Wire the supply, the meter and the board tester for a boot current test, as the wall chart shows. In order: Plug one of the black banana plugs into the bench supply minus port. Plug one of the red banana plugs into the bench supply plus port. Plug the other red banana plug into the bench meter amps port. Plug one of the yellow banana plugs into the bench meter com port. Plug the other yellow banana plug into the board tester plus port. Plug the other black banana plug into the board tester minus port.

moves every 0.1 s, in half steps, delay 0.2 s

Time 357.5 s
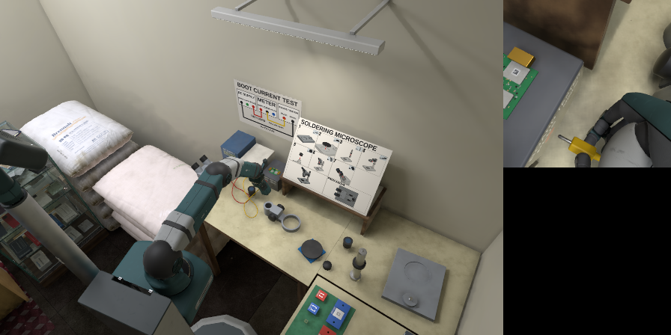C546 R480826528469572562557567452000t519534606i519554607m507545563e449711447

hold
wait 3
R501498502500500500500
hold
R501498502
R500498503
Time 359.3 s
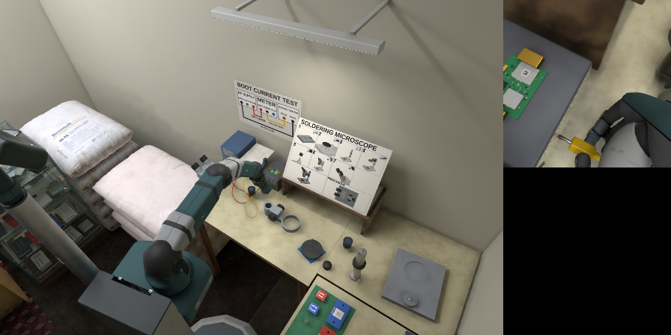C546 R480826530469571563557567452000t519534606i519554607m507545563e449713448

R504500505
R504500505
R504500505
hold
R503500503
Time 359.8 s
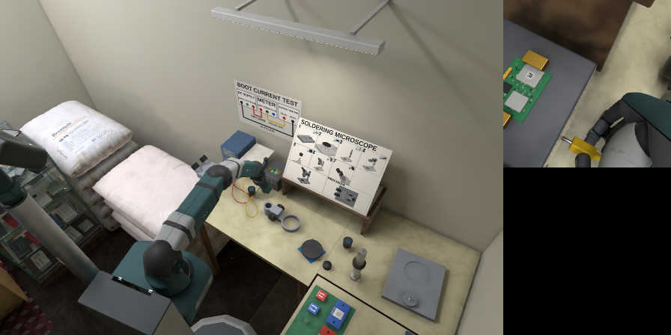C546 R481826531469572563557567452000t518534606i519554607m507545563e449714448

hold
hold
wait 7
R502500506
R505500509
R505500509
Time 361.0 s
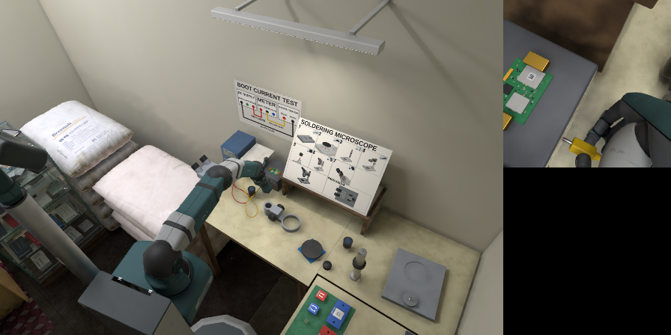C546 R481826531469572563557567452000t518534606i519554607m507545563e449715448

R505500506
R507500508
R505500509
R506498510
R505498512
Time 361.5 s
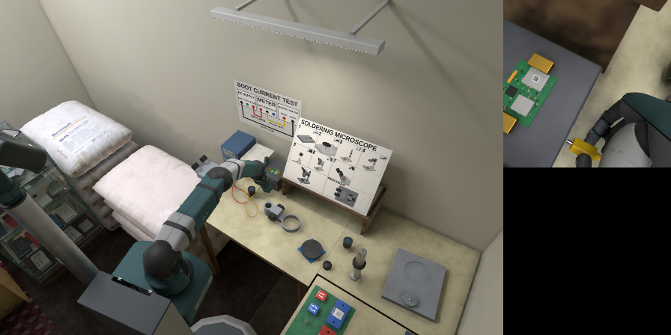C546 R482826532469572563557567452000t517534606i519554607m507545563e449717447

R505498512
R506498513
hold
hold
hold
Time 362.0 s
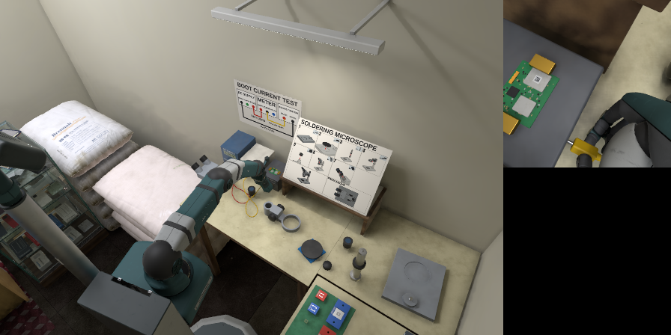C546 R482826533469572563557567452000t517534606i519554607m507545563e449718447

R506498513
hold
hold
hold
hold
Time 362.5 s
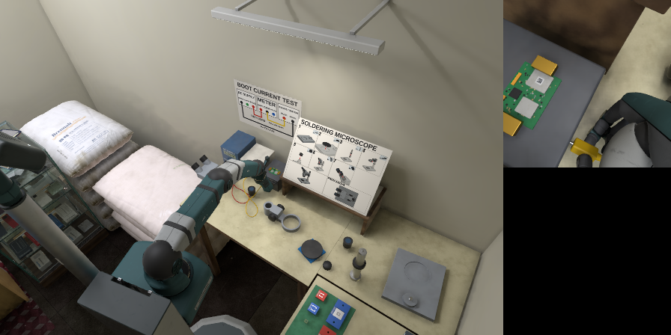C546 R482826533469572563557567452000t517534606i519554607m507545563e449718447

R504498510
R502496509
R504496510
R503496513
R503496513
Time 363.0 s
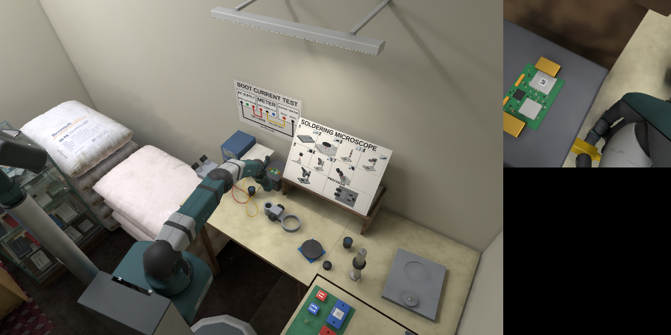C546 R483826534469572563557567452000t517534606i519554607m507545563e449719447

R505496514
hold
Rt503520488i504482488
hold
R505496514
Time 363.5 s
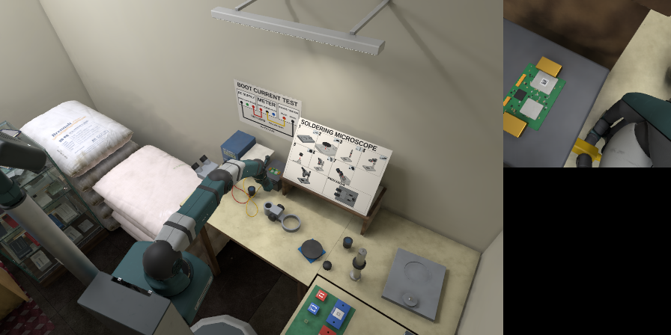C546 R483826534469572563557567452000t517534606i519554607m507545563e449720447

hold
R505496514
hold
hold
R501500504
R500496506
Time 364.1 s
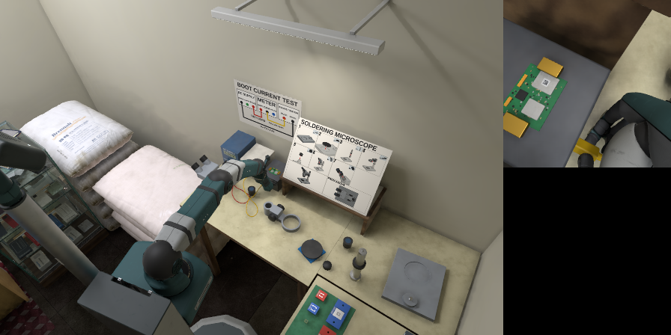C546 R483826534469572563557567452000t516535605i519555607m507545563e449720447

R500496506
R497496503
hold
hold
hold
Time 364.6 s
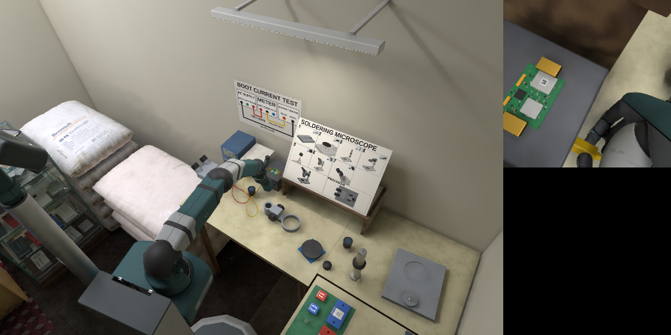C546 R483826534469571563557567452000t517535606i519555608m507545563e449718448

hold
hold
R500500500500500500500
hold
hold
hold
R500500500
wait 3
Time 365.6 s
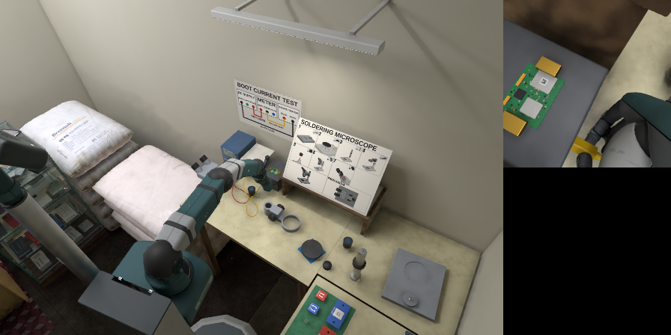C546 R483826534469572563557567452000t517535606i519555608m507545563e449718448

Rt501514493i503486492
Rt500504498i501495498
Rt500499500i500501500
Rt500496500i500503499
Rt500495500i499505499m500500501
Rt500492500i499510499m500499505
Rt500495501m500498507
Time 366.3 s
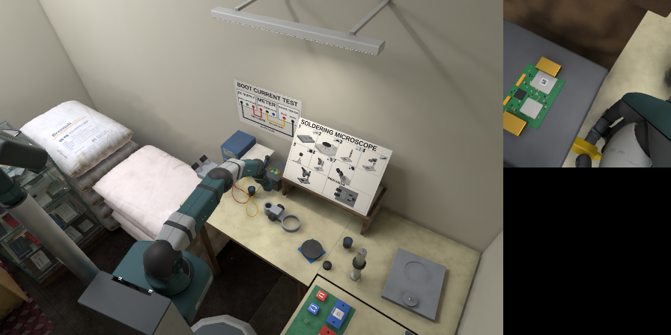C546 R483825534469572563557567452003t517533606i518558608m507545563e449718447

Rt500499500i499504500m500499507
Rm500500506
Rt500501500i500499500
hold
Rm499501502
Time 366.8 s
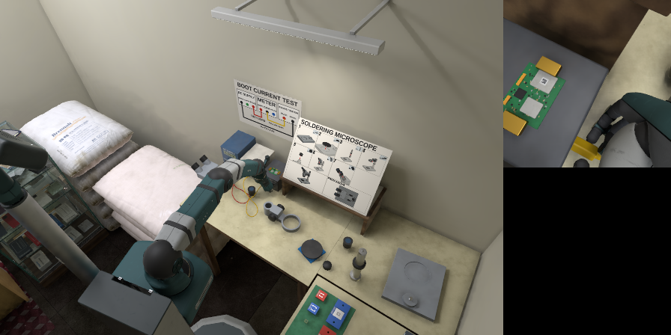C546 R483826534469572563557567452012t517528606i517566608m507543572e449718448

hold
R500498500
R503494497
R506488492500502500500m500500501
R510480484
R510474478500502500500m501500500
R500464476502500499500
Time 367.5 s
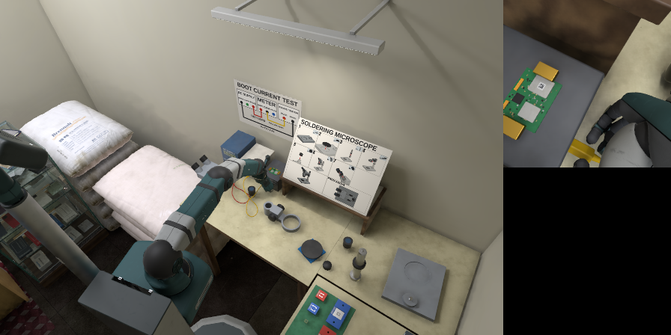C546 R483824533470572563557567451012t517528606i517566608m506544575e450716447

R490456477503498497500
R484450479506494495500
R483450478509492492500m499500500
R480450477513488491500
R479454476514486488500
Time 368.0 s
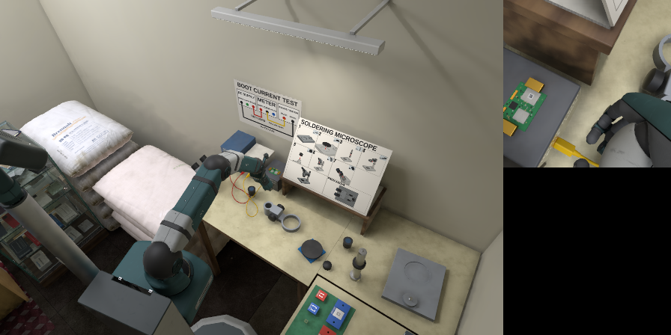C546 R482813527470570565559567455012t517528606i517566608m507544575e450700446

R473466473515486487500
R471480470517486486500
R465492469518484484500
R462498472518484484500
R461500476518484484500
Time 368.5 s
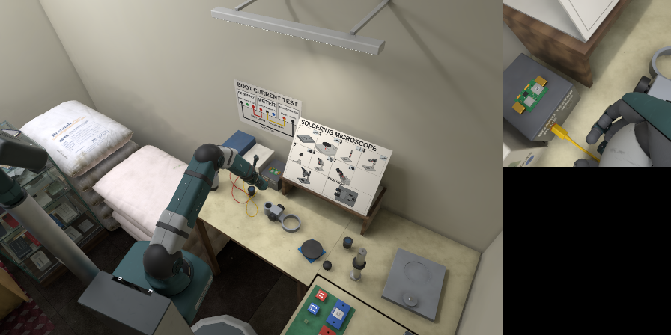C546 R476804520470564571572564473012t517528606i517566608m506544575e447683442

R459500480518484484500
R456502483518484484500
R454504484518484484500
R451502484518484484500
R450500485518484484500
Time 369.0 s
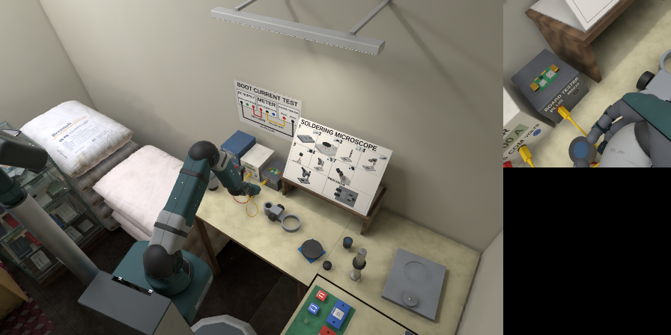C546 R465804514467556576583555495012t517528606i517566608m506544575e444679441

R448500487518484484500
R451502490519484486500
R455502491518486487500
R464502492514488488500
R472502495509492492500
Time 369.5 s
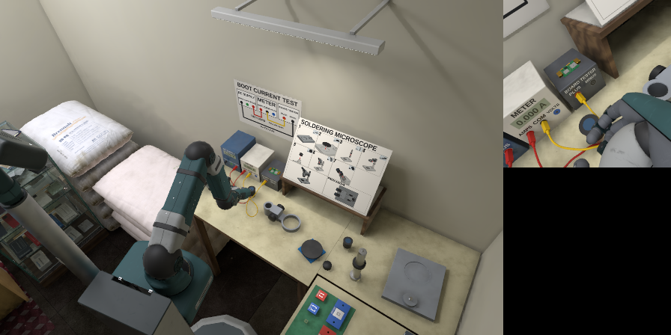C546 R453804511464548580589542515012t517528606i517566608m506544575e439682444

R480504496507494496500
hold
R496500498
R498498501500500500500
R500500500
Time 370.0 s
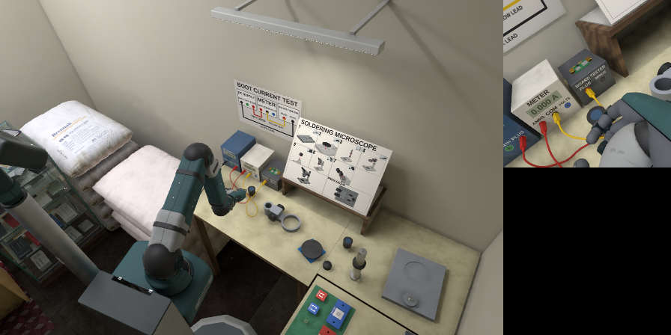C546 R448804509462545581591536523012t517528606i517566608m506544575e437686446

R500500500i500500501
Rt501497504i499505507m500500504
Rt501486514i499517515m499502521
Rt499471517i501530515m498525543
Rt498467512i504531508m498557544
Rt499474503i502520501m499558526
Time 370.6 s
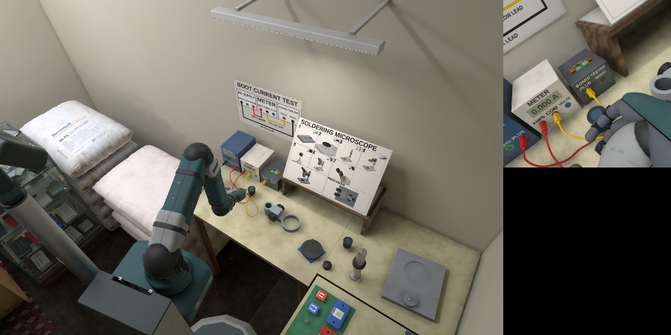C546 R447804509462545581591536523027t518519617i516579620m505543589e437685446

Rt498487499i503508499m500532507
Rm500514499
hold
R498500501502500499500
R496502501503498497500m500502500
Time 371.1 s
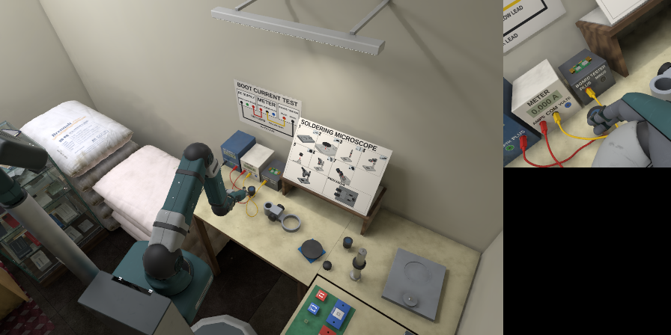C546 R447804509462545581591536523096t515488623i521606624m504603626e437685446

R489506502506496495500
R481510503510494494500
R476514505513492491500
R470518508518490490500
R464522510521488487500
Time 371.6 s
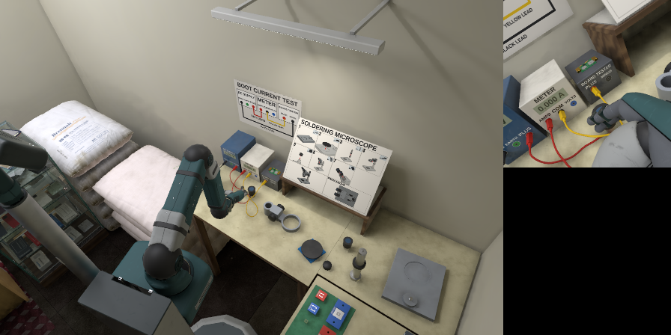C546 R445805510461543581591532527096t515488623i521606624m504607625e436689448

R461528513521488487500
R460528519519488489500
R462528523518490490500
R464528526516490491500
R467528526515490492500
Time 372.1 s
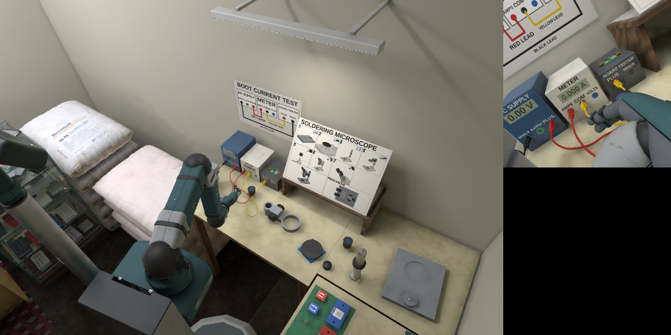C546 R435811514456533584590515541096t515488623i521606624m504607625e432703453

R468526528512492492500
R470526529510492494500
R472524532510492494500
R477522531507494496500
R483518526504496499500
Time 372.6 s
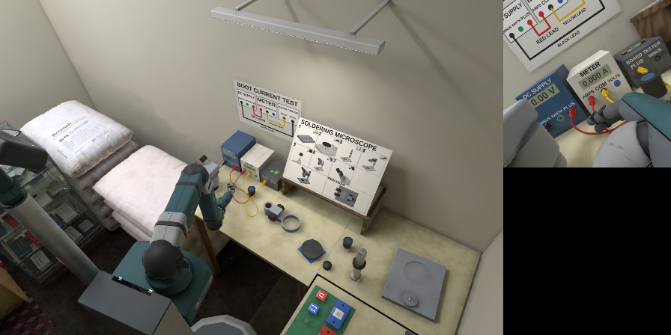C546 R426818522452526584587503549096t515488623i521606624m504607625e426718454

R489512520503498500500
R493508514502498499500
hold
hold
R500500500
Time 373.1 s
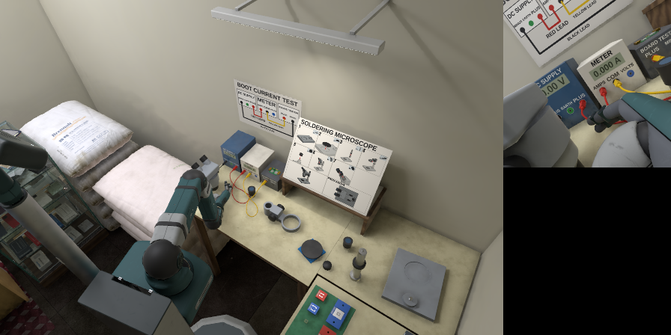C546 R422822527450524583585500552096t515488623i521606624m504607625e423725454

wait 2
R498500501
R497500503
R497502505
R495504507501500502500
R494504508
R494502508501498502500
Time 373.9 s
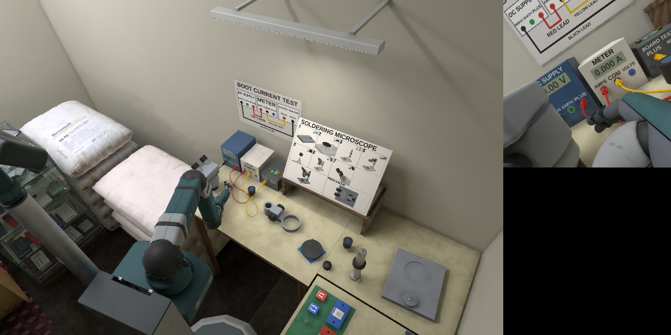C546 R422822528449524583585500552096t515488623i521606624m504607625e423726454

R494502511
R495502510
R494502508
R494500508
R495500510500498500500
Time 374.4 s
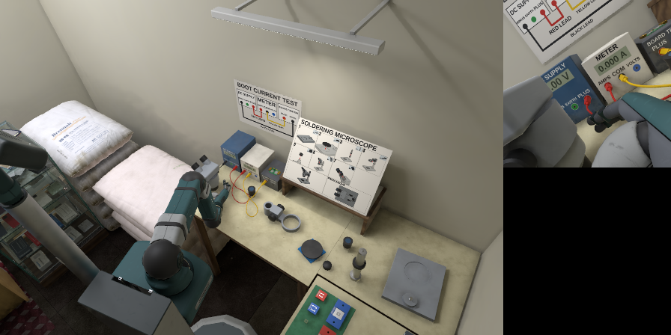C546 R420823531448523582585500553096t515488623i521606624m504607625e422728454

R495500510
R495500510
R495500510
R495500510
R492500509500498500500
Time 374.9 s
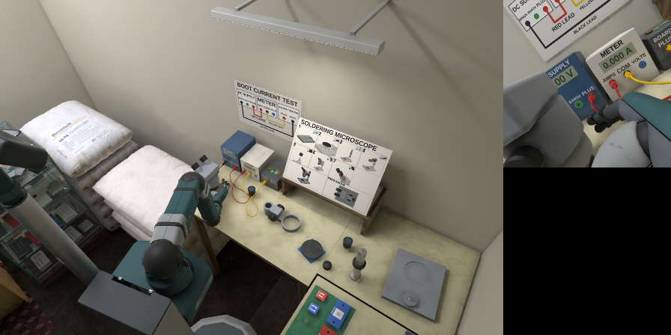C546 R419823533447523582584500554096t515488623i521606624m504607625e421728454

R492500509
R495500510
R495500510
R494500508500498500500
R494500508
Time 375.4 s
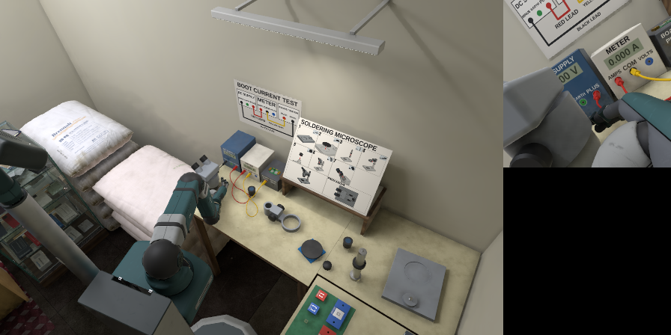C546 R417823536446523581584500555096t515488623i521606624m504607625e420729454

R495498510
R497498508
R498500504
hold
R500500500
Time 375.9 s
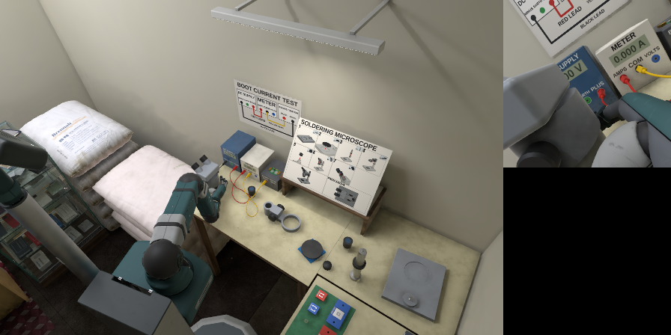C546 R416823538446523581583500556096t515488623i521606624m504607625e419730454

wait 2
Rt500516501i500489501m500488500
hold
Rt500514500i500487500m500489499
Rt500505500i500489500m500488500
Ri501500500m501500500
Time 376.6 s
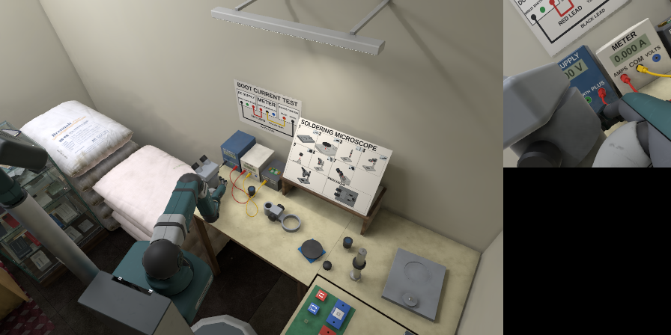C546 R415823538446523581583500556087t515497625i521598626m504600626e419730454

Rt500507501i500500501m500502501
Rt501513500i500496501m500502500
Rt501515500i500493501m500498500
hold
Rt500514500i500491500m500497500
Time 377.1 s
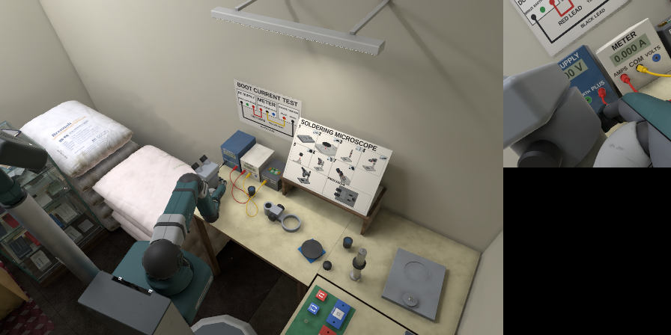C546 R415823538445523581583500556072t515505625i521592626m504593626e419730454

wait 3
R503500500t501516499i499490500m500499499
R506500500t501519499i499488501m500498500
R510500499m500498500
R514500498500502500500i500487500
R517500498500502500500
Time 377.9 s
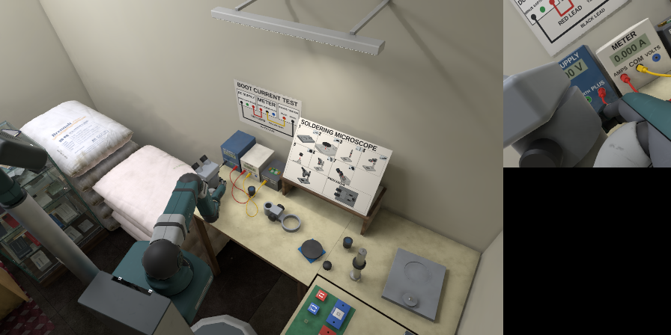C546 R415823538446523581583500556068t515506625i521592626m504588625e419730454

R519500497500504500500
R519498497
R519498494
R519498494502504499500
R519498497
